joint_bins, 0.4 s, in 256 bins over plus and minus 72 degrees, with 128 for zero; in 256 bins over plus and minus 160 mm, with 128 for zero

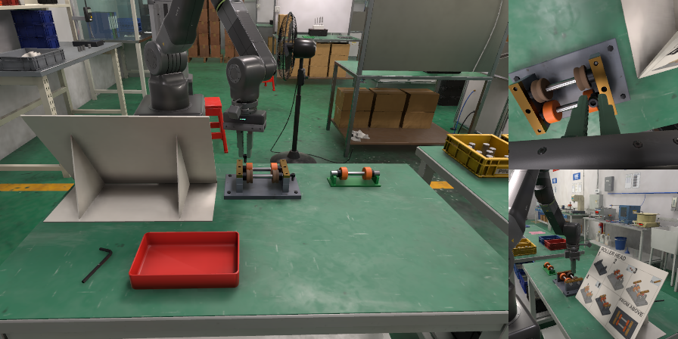R joints -36 47 90 0 41 -125, 496 241 118, 1 1 -100, -32 -95 -2, 12. Torso joints 532. Base. Camera 1335 141 504, -88 13 -46, 14 99 2

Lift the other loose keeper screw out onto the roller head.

119 135 109 128 138 197 0 128 128 128 128
